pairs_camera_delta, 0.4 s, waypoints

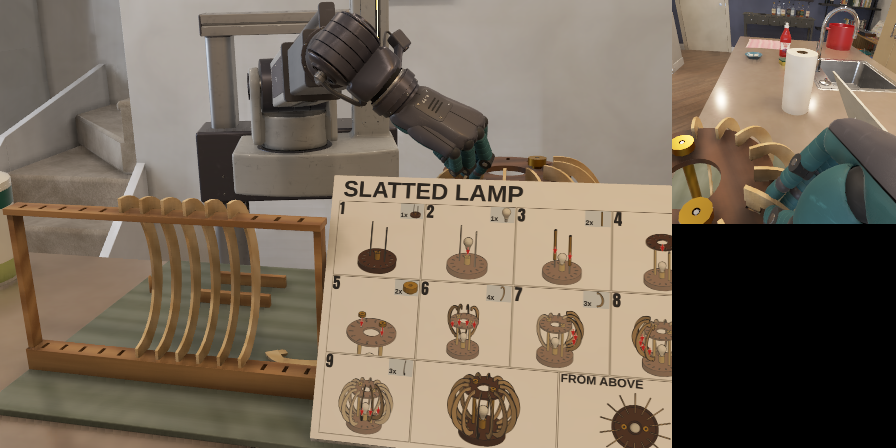R 177 -72 987, 35 66 66, 80 15 -58, 0, tips 15 40 122, 23 55 121, 6 54 123, -8 29 64, -17 31 57. Base. Camera 1412, -3 -95 -30

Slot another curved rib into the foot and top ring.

position x=+0 y=+4 z=+2 thumb thumb_x=+0 thumb_y=+11 thumb_z=-4 index index_x=-1 index_y=-4 index_z=-2 middle middle_x=+0 middle_y=-6 middle_z=-3 ring ring_x=+0 ring_y=+0 ring_z=-1 little little_x=+0 little_y=+0 little_z=+1
